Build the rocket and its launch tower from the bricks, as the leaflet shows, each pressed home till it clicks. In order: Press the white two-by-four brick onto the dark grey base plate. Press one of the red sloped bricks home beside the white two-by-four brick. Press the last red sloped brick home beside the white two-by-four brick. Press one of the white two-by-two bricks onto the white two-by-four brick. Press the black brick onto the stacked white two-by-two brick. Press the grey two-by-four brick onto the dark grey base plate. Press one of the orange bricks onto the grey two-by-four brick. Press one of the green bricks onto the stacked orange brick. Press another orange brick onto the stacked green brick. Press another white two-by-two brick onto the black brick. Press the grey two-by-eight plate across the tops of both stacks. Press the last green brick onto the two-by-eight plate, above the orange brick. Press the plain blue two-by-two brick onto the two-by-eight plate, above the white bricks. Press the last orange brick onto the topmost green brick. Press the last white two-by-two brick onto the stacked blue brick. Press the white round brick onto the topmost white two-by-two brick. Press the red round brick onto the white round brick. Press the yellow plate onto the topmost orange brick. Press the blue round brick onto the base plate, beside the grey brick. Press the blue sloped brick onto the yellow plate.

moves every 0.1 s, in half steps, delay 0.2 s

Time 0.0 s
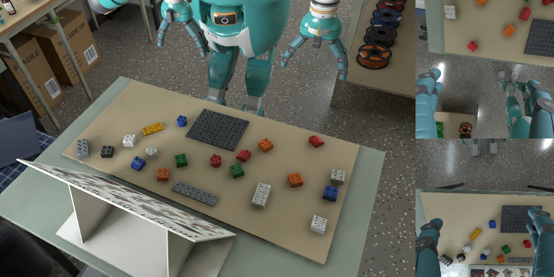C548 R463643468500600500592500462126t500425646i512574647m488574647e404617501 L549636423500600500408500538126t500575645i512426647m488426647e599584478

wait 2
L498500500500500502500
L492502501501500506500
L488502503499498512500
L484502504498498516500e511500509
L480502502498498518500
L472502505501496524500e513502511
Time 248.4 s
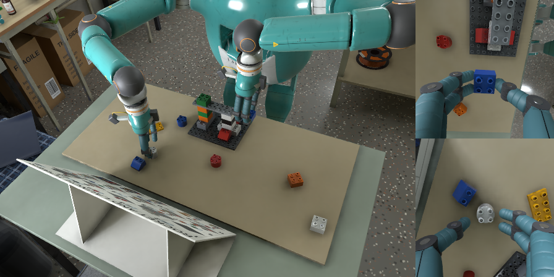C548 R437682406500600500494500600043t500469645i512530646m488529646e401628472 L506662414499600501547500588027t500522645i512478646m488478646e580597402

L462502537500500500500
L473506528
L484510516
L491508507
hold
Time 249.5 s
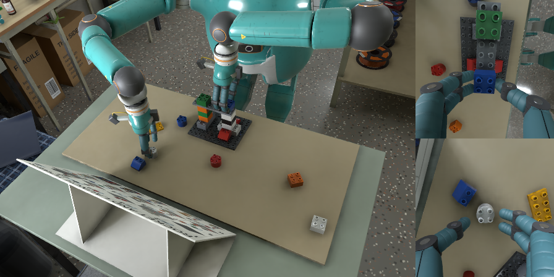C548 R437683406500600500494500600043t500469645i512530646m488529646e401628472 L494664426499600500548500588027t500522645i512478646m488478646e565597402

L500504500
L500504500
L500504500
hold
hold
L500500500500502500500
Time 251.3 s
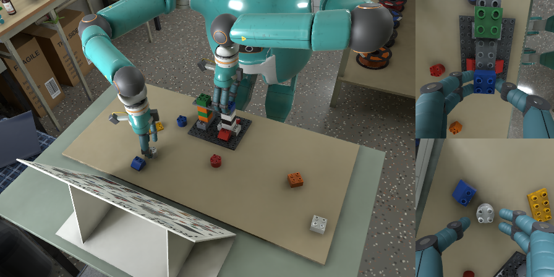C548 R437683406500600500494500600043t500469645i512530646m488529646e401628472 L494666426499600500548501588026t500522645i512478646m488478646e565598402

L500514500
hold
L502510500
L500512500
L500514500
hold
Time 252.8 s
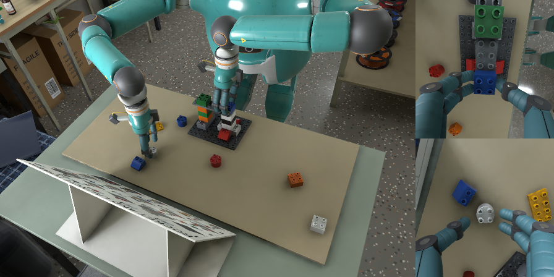C548 R437683406500600500494500600043t500469645i512530646m488529646e401628472 L494667426499600500548501588030t500524645i512477646m488477646e565598402

L500480500i500496500
L500474500t500504500m500497500
L500472500t500502500i500499500
L500474502
L500482500
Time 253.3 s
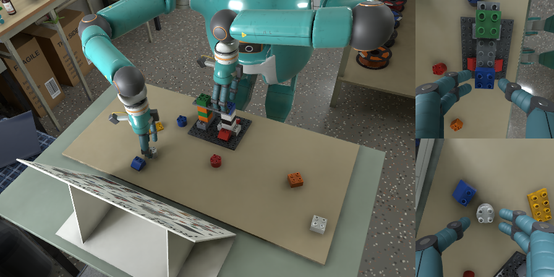C548 R437683406500600500494500600043t500469645i512530646m488529646e401628472 L494662426499600500548501588041t500529645i512472646m488472646e566597402

hold
L498500500
hold
hold
hold
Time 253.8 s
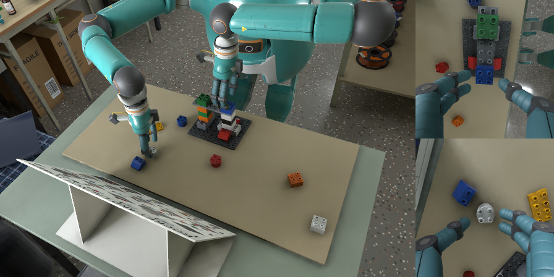C548 R437683406500600500494500600043t500469645i512530646m488529646e401628472 L494659426499600500548501588041t500530645i512471646m488471646e566595403

L515498488
L529496472
L541500459500504500500
L548506450500512498500i500499500
L550510445500520498500
L546514446500528500500
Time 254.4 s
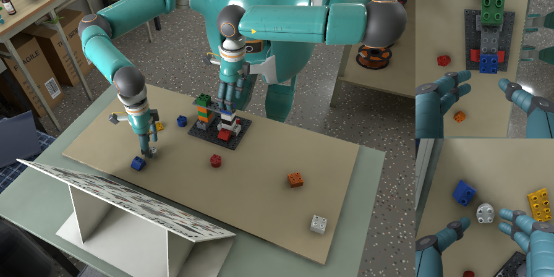C548 R437683406500600500494500600043t500469645i512530646m488529646e401628472 L500659421498600500549501587041t500530645i512471646m488471646e573596402

L544518448500532500500
L544520448500534498500t500501500m500499500
L544522446500534498500
L541526444498532500500e541514507
L540528447498532500500
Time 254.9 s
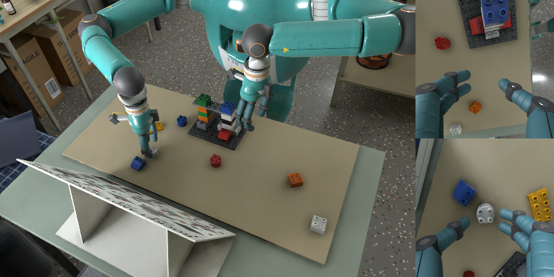C548 R437683406500600500494500600043t500469645i512530646m488529646e401628472 L513663406499600500570500571042t500530645i512471646m488471646e588602402

L542528448500534500500
L542526448500534500500
L542526448500532498500
L540526451500532498500
L538528451498532500500
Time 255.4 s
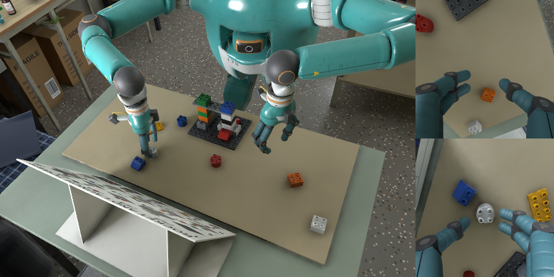C548 R437683406500600500494500600043t500469645i512530646m488529646e401628472 L524670392499600500589501546043t500531645i512471646m488470646e598606404

L533532456498528500500
L528534462500522500500
L519534473500512500500
L512530484
L505518493
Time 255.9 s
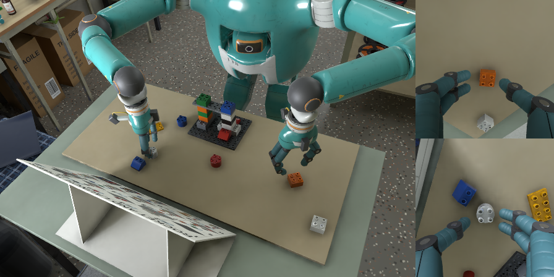C548 R437683406500600500494500600043t500469645i512530646m488529646e401628472 L534679379500600501598500520043t500531645i512471646m488470646e604611405

Le498496498
hold
hold
L500502500
L502510500500502500500t500499500
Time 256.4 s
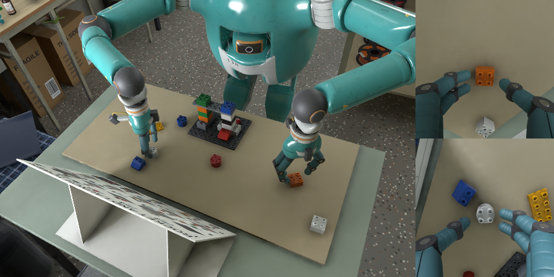C548 R437683407500600500494500600043t500469645i512530646m488529646e401629472 L536683377500600500598500519043t500531645i512471646m488470646e604612405

L502516500m500501500
L502518500m500500501
L500518500t500496500i500503500m500503500
L498518500t500500501i500500501m500500501
L498514500t500500501i500501500m500501500
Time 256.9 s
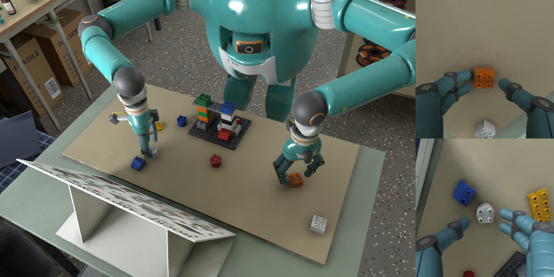C548 R437683406500600500494500600043t500469645i512530646m488529646e401628472 L536685377500600500598500518042t500530645i512471646m488471646e604613405

L500508498500502500500t500501500
hold
hold
hold
Lt500491500i500508500m500509500
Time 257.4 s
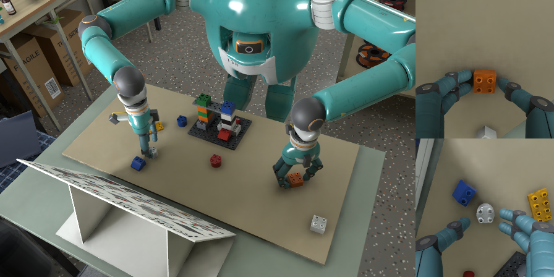C548 R437683406500600500494500600043t500469645i512530646m488529646e401628472 L536689377500600500599500517040t500529646i512472646m488472647e603615405

Lt500488500i500512500m500513500
Lt500491500i500508500m500508500
Lt500497499i500502499m500503499
Lt500493496i500504497m500505497
Lt500489495i500507497m500508496
Lt500490496
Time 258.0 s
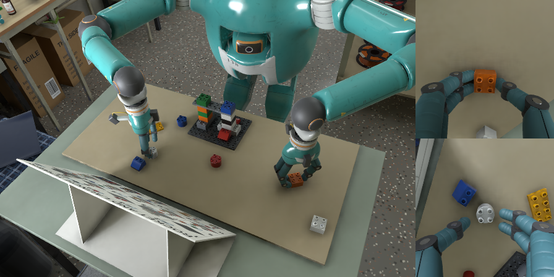C548 R437683406500600500494500600043t500469645i512530646m488529646e401628472 L536689377500600500599500517028t500523646i512478647m488478647e603615405

Lt500489497i500508498m500509498
Lt500490497
hold
hold
L500498500
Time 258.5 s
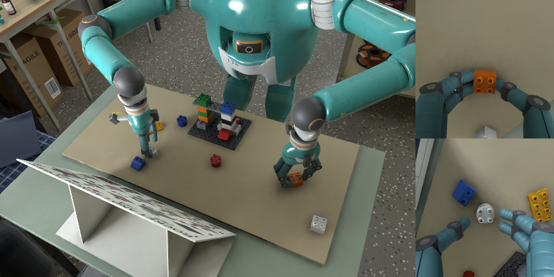C548 R437683406500600500494500600043t500469645i512530646m488529646e401628472 L536689377500600500599500517027t500522645i512478646m488478647e603615405

L500494500
L500490500
L500486500
L500484500
L502482500
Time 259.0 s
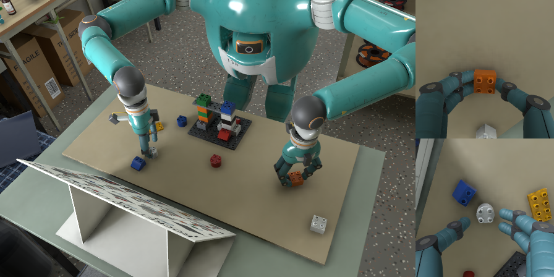C548 R437683406500600500494500600043t500469645i512530646m488529646e401628472 L536687377500600500599500517027t500522645i512478646m488478647e604614405

hold
L500496500
hold
hold
L495488505
L489474509
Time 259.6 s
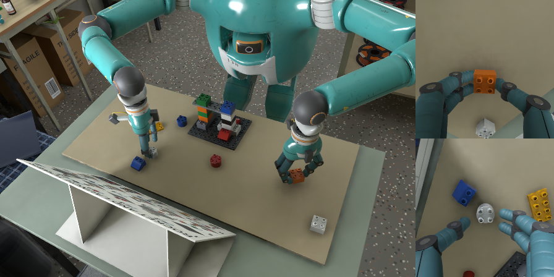C548 R437683406500600500494500600043t500469645i512530646m488529646e401628472 L536684377500600500599500517027t500522645i512478646m488478647e604613405

L480466519500506500500
L471464530500512500500
L464466539500514500500e479480497
Re500492500 L461468543500514500500
L459470543500516500500
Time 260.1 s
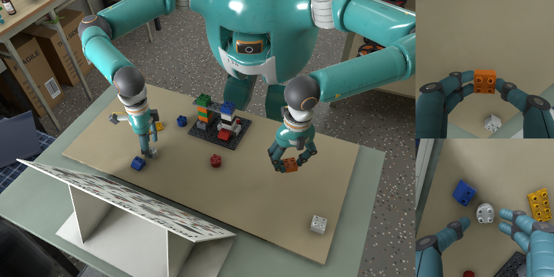C548 R437683406500600500494500600043t500469645i512530646m488529646e401628472 L531677382500600500599500511027t500522645i512478646m488478647e602611405

L459470543500518500500
L461472541502516500500
L459470541502516500500
L459472541500516500500
L461474541500516500500
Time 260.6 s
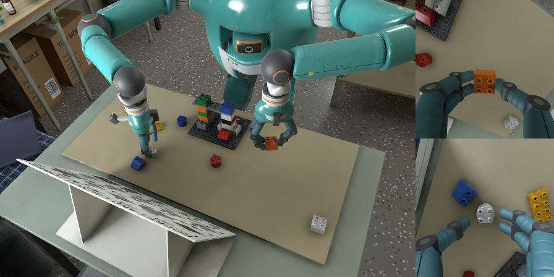C548 R437683406500600500494500600043t500469645i512530646m488529646e401627472 L520668394500600500600500496027t500522645i512478646m488478647e595606403

L461472541500516500500
L459472541500516500500
L459472543502516502500e460480499
L459472543502518502500
L457480544500518500500
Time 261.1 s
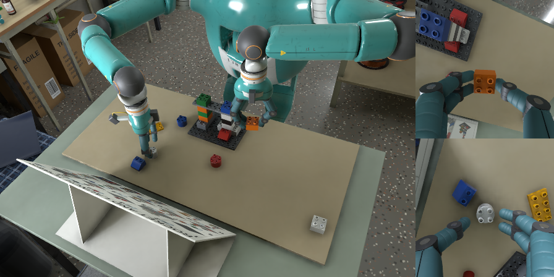C548 R437683406500600500494500600043t500469645i512530646m488529646e401627472 L508661405500600500598500481027t500522645i512478646m488478647e584603401

L453488544500516500500
L451496544500516500500
L451500544500516500500
L451500546500516500500
L453500544500516502500
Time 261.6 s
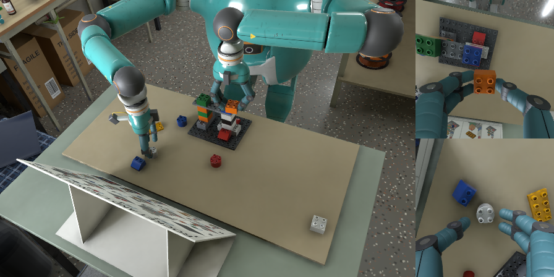C548 R437683406500600500494500600043t500469645i512530646m488529646e401628472 L496657418500600500594500465027t500522645i512478646m488478647e571600401

L451500544500516502500e443492511
L449500547500514500500
L455500544500508500500
L462500539500504502500
L473500529
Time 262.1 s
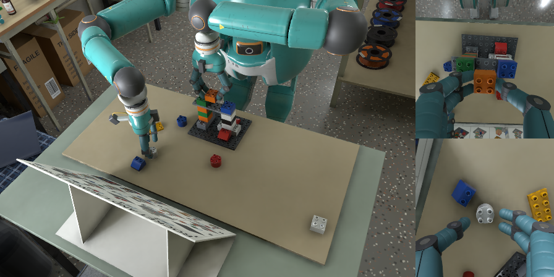C548 R437683406500600500494500600043t500469645i512530646m488529646e400628471 L482657430500600500588500452027t500522645i512478646m488478647e554599403

L480500521
L489506509
L496510500
L500512498
L500510500
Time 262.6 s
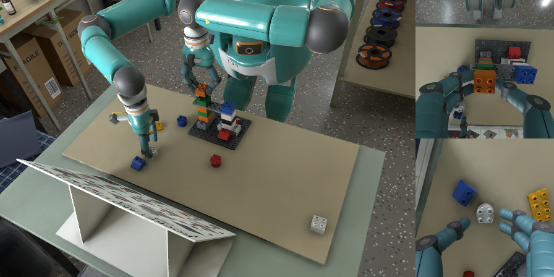C548 R437683406500600500494500600043t500469645i512530646m488529646e400628471 L477658436499600500587501451027t500522645i512478646m488478647e545599406

L500506500
L500504500
hold
hold
hold
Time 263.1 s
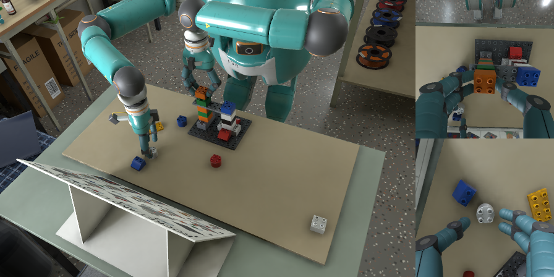C548 R437683406500600500494500600043t500469645i512530646m488529646e400628471 L476660436499600501587501451027t500522645i512478646m488478647e545600405

L502502498
L502504498
L500506498
L500504500
L500504500
L500504500
hold
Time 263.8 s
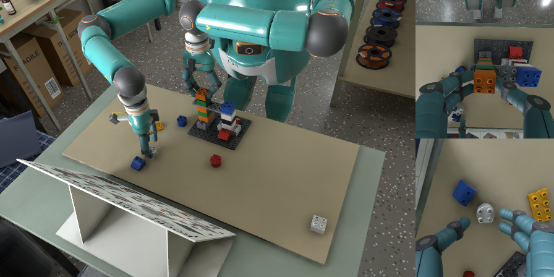C548 R437683406500600500494500600043t500469645i512530646m488529646e400628471 L477661436499600500587501451027t500522645i512478646m488478647e545601405

L500502500
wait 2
L500504500t500488496i500510498m500511496
L500510500t500487496m500512496
L500512500
L502512500
L502514500
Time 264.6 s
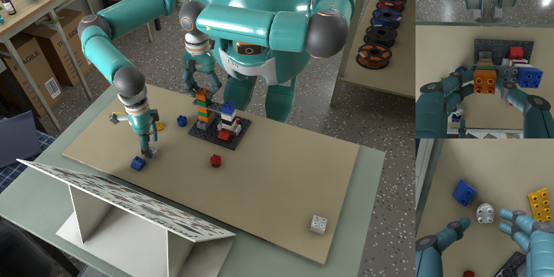C548 R437683406500600500494500600043t500469645i512530646m488529646e400628471 L477661436499600500587501451026t500522645i512479646m488479646e545601405

hold
L500512500
L500514500
hold
L502514500
L502516500
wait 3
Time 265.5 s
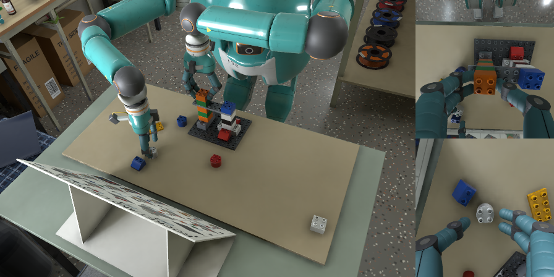C548 R437683407500600500494500600043t500469645i512530646m488529646e400628471 L477662436499600500587501451026t500522645i512479646m488479646e545602404

L500508500t500493498i500505499m500505499
L500504500t500499500i500501500m500501500
L500502500t500502500i500499500m500499500
L502500500t500503500i500497500m500497500
L502496500t500503500i500496500m500496500
L500490500t500505500i500494500m500494500
L500482500
L502474500i500497500
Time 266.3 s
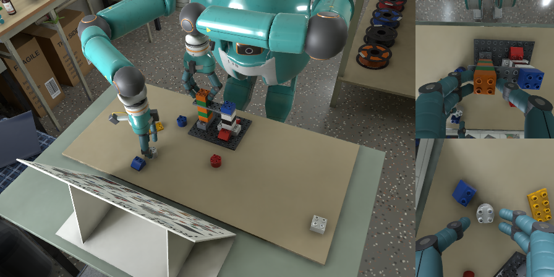C548 R437683406500600500494500600043t500469645i512530646m488529646e400628471 L477662436499600500587501451031t500525645i512476646m488476646e545602405

L502470498
L500472498t500501500
L500484500
L500494500
hold
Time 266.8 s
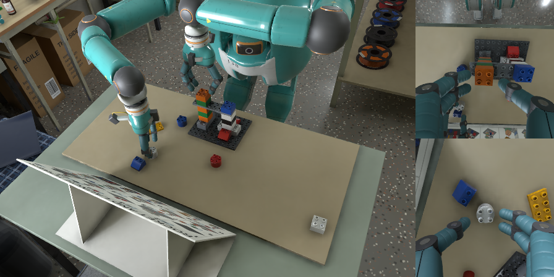C548 R437683406500600500494500600043t500469645i512530646m488529646e400628471 L477655435499600500587501451041t500529645i512471647m488471646e546599405

hold
L514498486
L528494468
L538496449
L544502436500498500500e561506484
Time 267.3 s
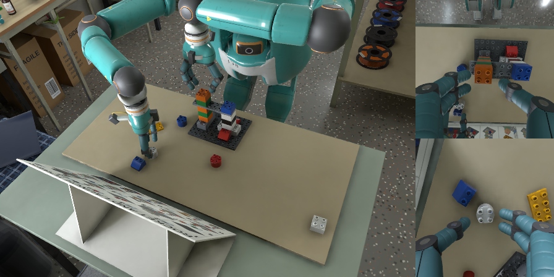C548 R437683407500600500494500600043t500469645i512530646m488529646e400628471 L478654434499600500587501451042t500530645i512471647m488471646e548599405

L552506429
L553508427500498498500
L553506427
L553506427500498500500e562506496
L551510427500496500500
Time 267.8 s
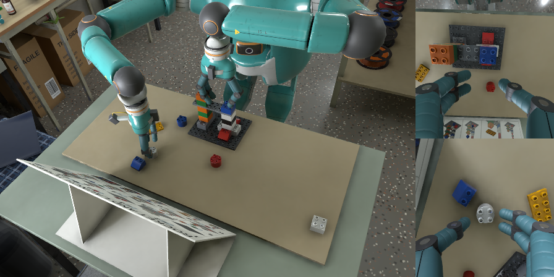C548 R437683406500600500494500600043t500469645i512530646m488529646e400628471 L491655417499600500588501453042t500530645i512471647m488471646e564601401

L553516427t500501500i500499500m500499500
L555522427
L554524429498498500500
L554526429498496500500
L554526429e539510505
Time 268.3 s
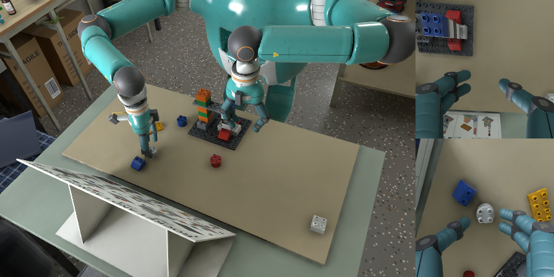C548 R437683406500600500494500600043t500469645i512530646m488529646e400628471 L506658397499600501589501454043t500530645i512471647m488471646e581605400

L554526429500498498500
L552528429
L552530429500498500500
L552528429498496500500
L552528429
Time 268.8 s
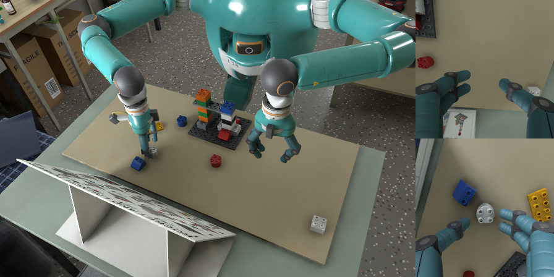C548 R437683406500600500494500600043t500469645i512530646m488529646e400628471 L520666377500600501590501456043t500531645i512470647m488470646e591609401

L551528427
L553526425e504510500
L551528427500498498500
L544532436
L536536449
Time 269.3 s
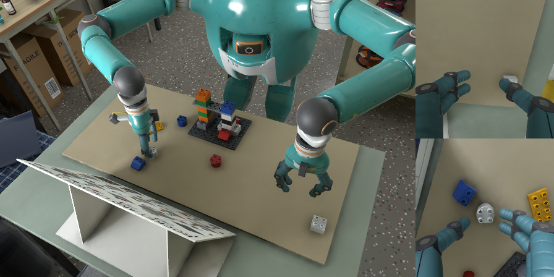C548 R437683406500600500494500600043t500469645i512530646m488529646e400628472 L535673357500600501591501458043t500531645i512470647m488470646e595614402

L524534465498500500500
L514530480
L505518491
L500506498
hold
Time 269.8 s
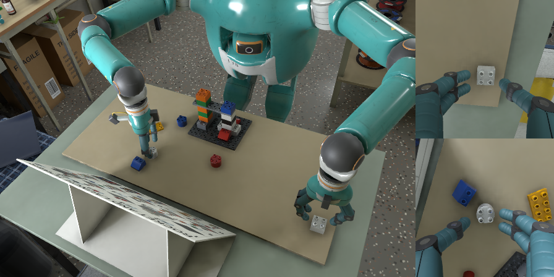C548 R437683406500600500494500600043t500469645i512530646m488529646e400628472 L544682345500600501591500459043t500531645i512470647m488470646e593619400

hold
L500504500
L502508500
L500512502t500499500i500501500m500501500
L500516502t500500501i500501500m500500501
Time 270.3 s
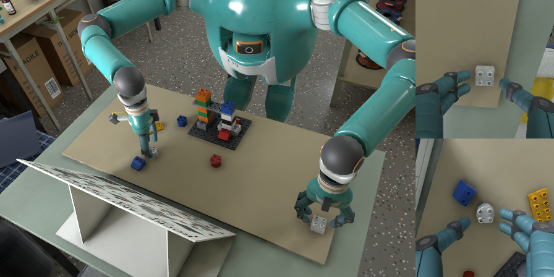C548 R437683406500600500494500600043t500469645i512530646m488529646e400628472 L544683344500600500591500459043t500531645i512470647m488470646e593620400

L500518500t500496500i500503500m500502500
L500518500t500499500i500501500m500500501
L500514500m500501500
L500508500
L500504500
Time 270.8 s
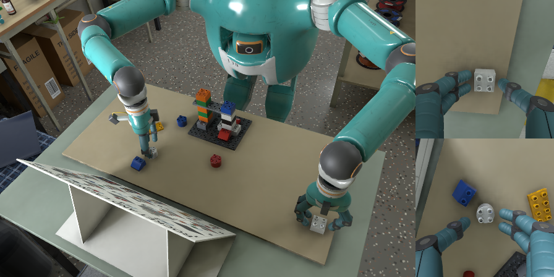C548 R437683406500600500494500600043t500469645i512530646m488529646e400628472 L544688344500600500591500459040t500529646i512472647m488471647e593622400

hold
Lt500491500i500508500m500509500
Lt500488500i500512500m500513500
Lt500494500i500505500m500506500
Lt500496499i500503499m500503499
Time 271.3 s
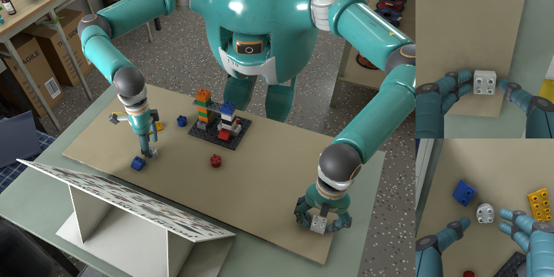C548 R437683406500600500494500600043t500469645i512530646m488529646e400628472 L544689345500600500591500459040t500529646i512472647m488471647e593622400

Lt500492496i500505497m500505497
Lt500489496i500508497m500508497
hold
Lt500489497i500509498m500509498
hold
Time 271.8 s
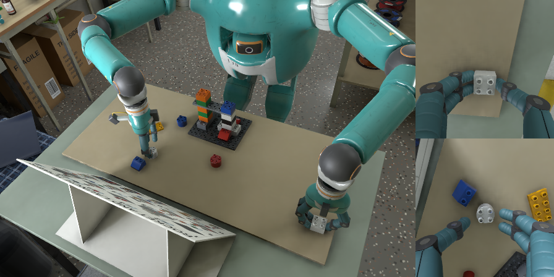C548 R437683406500600500494500600043t500469645i512530646m488529646e400628472 L544689345500600500591500459027t500522645i512478646m488478646e593622400

hold
L500496500
L500492500
L500490500
L500488502
L500484502
L500482500
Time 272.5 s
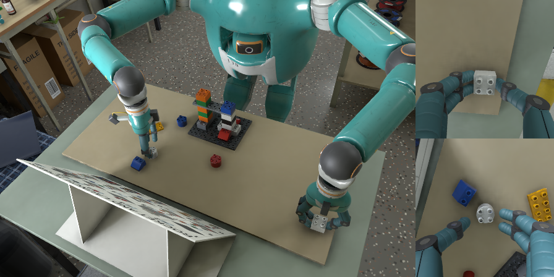C548 R437683406500600500494500600043t500469645i512530646m488529646e400628472 L544687345500600500591500459027t500522645i512478646m488478647e593622400

L500488500
hold
hold
L495488505
L492476513e504484501
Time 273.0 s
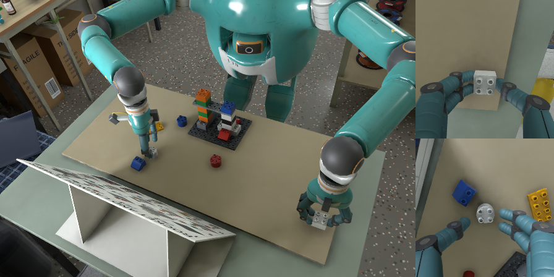C548 R437683406500600500494500600043t500469645i512530646m488529646e400628472 L544684345500600500591500459027t500522645i512478646m488478647e594620400

L487468524
L482468534
L473470542
L470482548502502500500
L468484550
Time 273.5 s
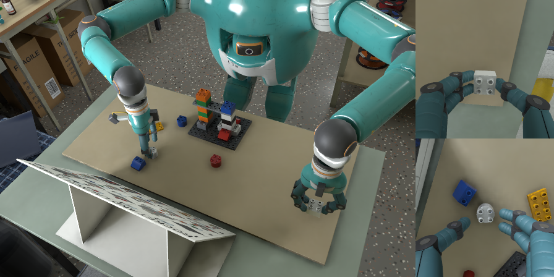C548 R437682406500600500494500600043t500469645i512530646m488529646e400628471 L540677351500600500591500459027t500522645i512478646m488478647e595617401

L468484552e504484503
L470482552500502500500
L470480552
L470482550502502500500
L468482550
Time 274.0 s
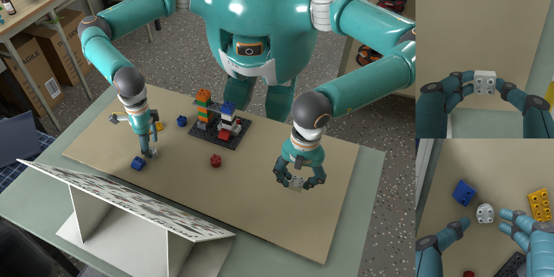C548 R437683406500600500494500600043t500469645i512530646m488529646e400629471 L532673365500600500590500457027t500522645i512478646m488478647e597613402

L470482550
L470482550
L468482550502502502500
L466482551e484484498
L466484551500502500500
